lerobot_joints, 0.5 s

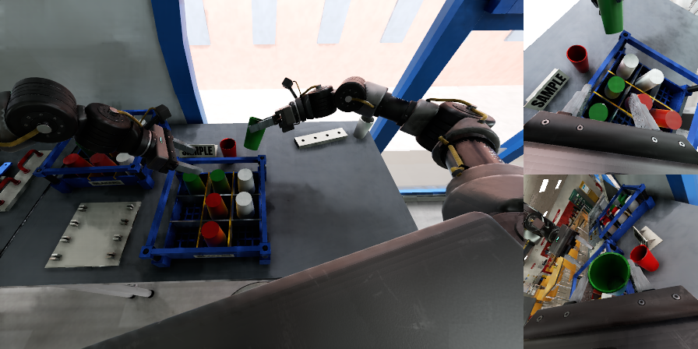R joints 65 49 -70 96 -34 27 -84, 576 -139 1044, 14 94 -32, 77 -31 -56, 54. L joints 89 35 -88 112 -53 3 -98, 512 55 1029, 9 -63 -77, -99 -10 -4, 68. Torso joints 766. Base. Head -17 54. Camera 120 -22 1451, 56 -17 -81, -29 -96 0
{"right_j1.pos": 65.4, "right_j2.pos": 49.2, "right_j3.pos": -70.1, "right_j4.pos": 96.5, "right_j5.pos": -33.9, "right_j6.pos": 27.1, "right_j7.pos": -83.6, "right_grip.pos": 49, "left_j1.pos": 88.6, "left_j2.pos": 34.9, "left_j3.pos": -87.8, "left_j4.pos": 111.5, "left_j5.pos": -52.6, "left_j6.pos": 2.9, "left_j7.pos": -97.8, "left_grip.pos": 62, "t1.pos": 765.7, "forward.pos": 0.0, "left.pos": 0.0, "turn_left.pos": 0.0, "pan.pos": -17.1, "tilt.pos": 54.4}

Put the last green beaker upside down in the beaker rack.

{"right_j1.pos": 44.9, "right_j2.pos": 50.8, "right_j3.pos": -56.3, "right_j4.pos": 105.1, "right_j5.pos": -14.3, "right_j6.pos": 25.0, "right_j7.pos": -47.8, "right_grip.pos": 40, "left_j1.pos": 69.3, "left_j2.pos": 40.1, "left_j3.pos": -75.2, "left_j4.pos": 125.3, "left_j5.pos": -18.8, "left_j6.pos": -14.1, "left_j7.pos": -101.0, "left_grip.pos": 62, "t1.pos": 764.9, "forward.pos": 0.0, "left.pos": 0.0, "turn_left.pos": 0.0, "pan.pos": -17.1, "tilt.pos": 54.4}
